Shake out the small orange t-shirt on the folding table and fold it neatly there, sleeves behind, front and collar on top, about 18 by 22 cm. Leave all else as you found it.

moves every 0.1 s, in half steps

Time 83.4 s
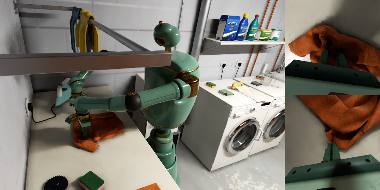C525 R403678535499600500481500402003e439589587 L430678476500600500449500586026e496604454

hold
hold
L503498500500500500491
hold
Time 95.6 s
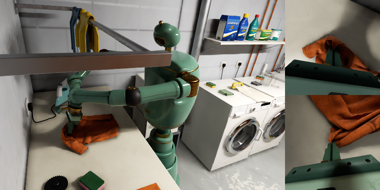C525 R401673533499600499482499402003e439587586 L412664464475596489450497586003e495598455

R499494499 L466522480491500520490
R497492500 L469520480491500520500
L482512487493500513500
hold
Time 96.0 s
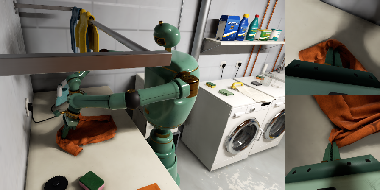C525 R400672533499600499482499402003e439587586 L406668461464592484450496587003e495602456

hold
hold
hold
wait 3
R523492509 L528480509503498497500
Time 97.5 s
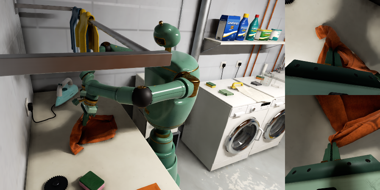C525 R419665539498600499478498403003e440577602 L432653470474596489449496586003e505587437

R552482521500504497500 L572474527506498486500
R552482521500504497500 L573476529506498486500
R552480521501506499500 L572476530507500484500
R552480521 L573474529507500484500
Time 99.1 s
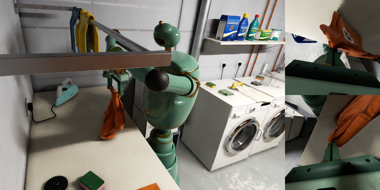C525 R454632553498600499464498407003e452557624 L479613490508600505448500586003e518564430

R514432503501504499500e523466509 L525422511506500489500
R513432501500506500500e523470509 L525422511506500489500
R513432501500506500500 L525426511504500487500
R513432504 L525426511504500487500
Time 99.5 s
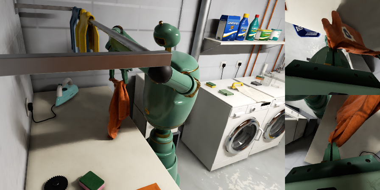C525 R457615554498600499460498408003e457551627 L486594493518598509449501586003e520555433

R511438506501504499500 L525432511506500489500
R508462503 L516458507504500493500
hold
R499500499500500500500
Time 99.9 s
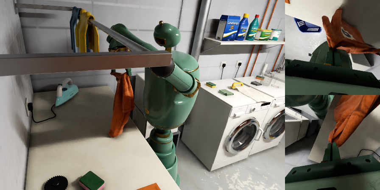C525 R459607555499600499458499409003e460547627 L489585494523597512449501586003e522551435

L500500500
R501500501
hold
L503498500
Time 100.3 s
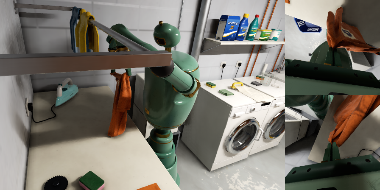C525 R459607555499600499458499409003e460548627 L489585494523596512449502586003e522551435

hold
hold
hold
hold
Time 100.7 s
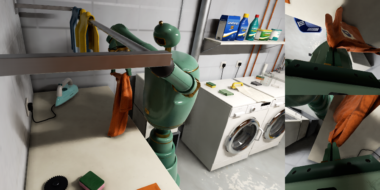C525 R459607555499600499458499409003e459548628 L489585494523596512449502586003e522550435

hold
hold
hold
hold
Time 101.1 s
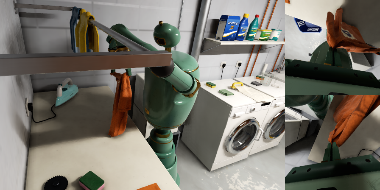C525 R459607555499600499458499409003e459548628 L489585494523596512449502586003e522551435

hold
hold
hold
hold
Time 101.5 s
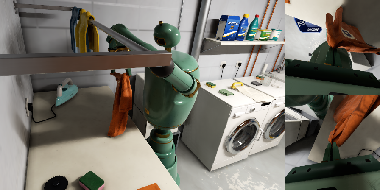C525 R459607555499600499458499409003e459548628 L489585494523596512449502586003e522551435

hold
hold
hold
hold
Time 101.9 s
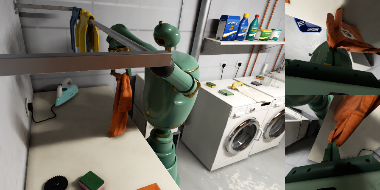C525 R459607555499600499458499409003e459548627 L489585494523596512449502586003e522551435

hold
hold
hold
hold
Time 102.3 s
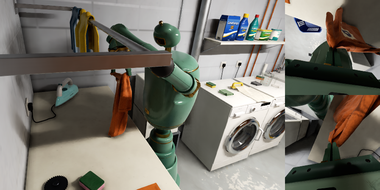C525 R459607555499600499458499409003e459548627 L489585494523596512449502586003e522551435

hold
hold
hold
hold
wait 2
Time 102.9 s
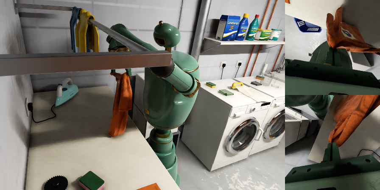C525 R459607555499600499458499409003e459548627 L489585494523596512449502586003e522551435

hold
hold
hold
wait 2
R501490501500502500500 L501492501494488500500
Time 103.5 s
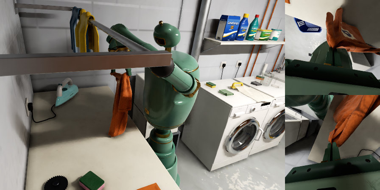C525 R459607555499600499458499409003e459548627 L489585494523596512449502586003e522551435

R503482503500504500500 L501486501489476500500
R503478506500504500500 L503484503489470500500
R501478504500504500500 L501484504490468501500
R500480503500504500500 L500482503492466503500
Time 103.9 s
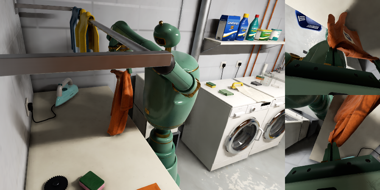C525 R459603555499600499456499410003e461547628 L489582495521597509434507575003e522548437

R501480501500504500500 L500482500492466503500
R503480503500504500500 L501484501492468503500
R503480503501504501500 L503484503492468503500
R501480504501504501500 L501484504492468503500
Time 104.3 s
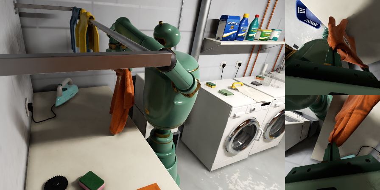C525 R459598556499600499453499412003e462545629 L489578496517598508416510553003e524545438

R501480504500504500500 L500484503492466503500
R501486504500504500500 L501488501493466501500
R501494504501504499500 L503492503494468503500
R503498503501504499500 L501496501493468504500
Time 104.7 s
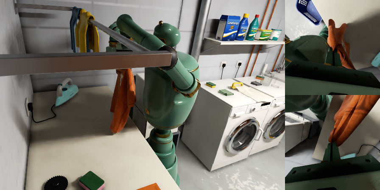C525 R459596556499600499451499413003e463544629 L489576496514599507406511533003e525544439

R503500503500506500500 L501498501492466503500
R501500504 L503500503494466503500
R501498504500504500500 L503498503494468503500
R503498503501504501500 L503498500494468503500
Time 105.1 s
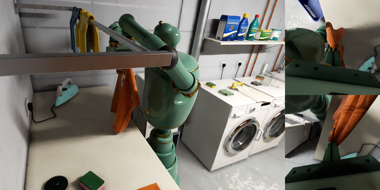C525 R460595557499600499448499415003e464545630 L489576497509599505401509505003e525543439

R501500501501504501500 L503500500494466503500
R503500503500504500500e506496503 L501500501496466504500
R501500504500504500500 L500500503496468504500
R501498504500504500500 L501498501496466504500
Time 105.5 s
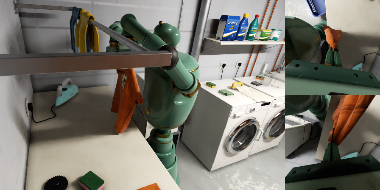C525 R460595557499600499446499416003e464544630 L488576497506600503402507482003e525543439

R501498504500504500500e494508503 L503498500496466504500
R503500503500504500500e490512501 L503498500496466504500
R501500501500504500500e492510500 L501500501496468504500
R500500503501504499500 L501500501496468504500e496504501
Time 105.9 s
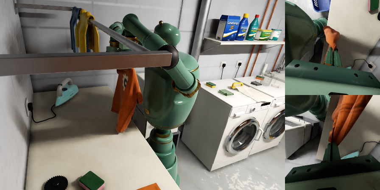C525 R460595558499600499443499418003e463546631 L488576498502600501411502455003e526543439

R501500504501506499500 L503498503496468504500
R501500501 L501498501499480501500
hold
L501500499500500500500
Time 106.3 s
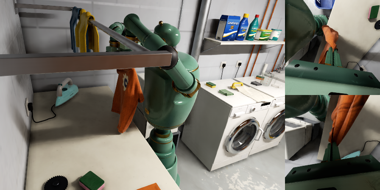C525 R460595558499600500441499419003e463546631 L488576498500600500418500442003e525543439

hold
L503498500
hold
hold
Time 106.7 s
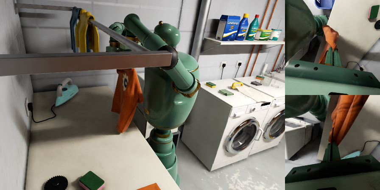C525 R460595558499600500441499419003e463546631 L488576498500600500418500443003e525543439

hold
hold
hold
hold
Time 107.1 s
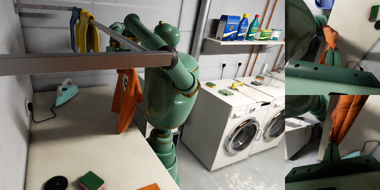C525 R460595558499600500441499419003e463546631 L488576498500600500418500443003e525543439

hold
hold
hold
hold
R525500511503496497500 L525500511503500494500
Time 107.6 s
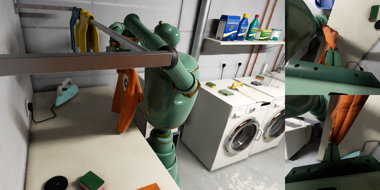C525 R460595558499600500441499419003e463546631 L488576498500600500418500443003e525543439

R549500521504494493500 L549498521506502489500
R562498526506494492500 L561496527507502484500
R562500526506496489500 L561498527506502483500
R549508521504496490500 L551504520506502486500
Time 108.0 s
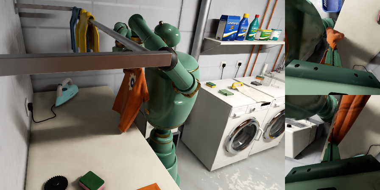C525 R472595563505600503445505417003e464547634 L500576503509599504418510444003e524545438

R532518516503494494500 L535514513504502490500
R507534501501494499500 L507530501501502499500
R486550491500496503500e486510494 L484546493497502506500
R476560487497496506500e484514493 L475556486497502508500
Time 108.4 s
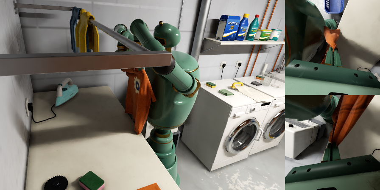C525 R474603564506600504448507415003e462549634 L502582504511599505417512446003e522549436

R475562486496494507500e482518493 L473556484496502510500
R473560484496494507500 L469552483494502511500
R470554484496496510500 L465548484494502511500
R468550484496496510500 L462548481494502511500
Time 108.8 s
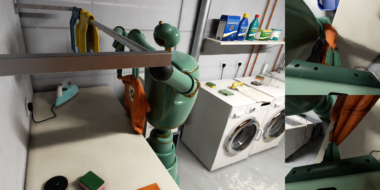C525 R468616560501600501451502413003e458553632 L495594501504600502415504447003e520554433

R466548483496494510500 L462548481493502513500
R466548483496494510500 L459546481494502514500
R468548484496496510500 L459544481494502514500
R468548484496496510500 L460544480493502513500
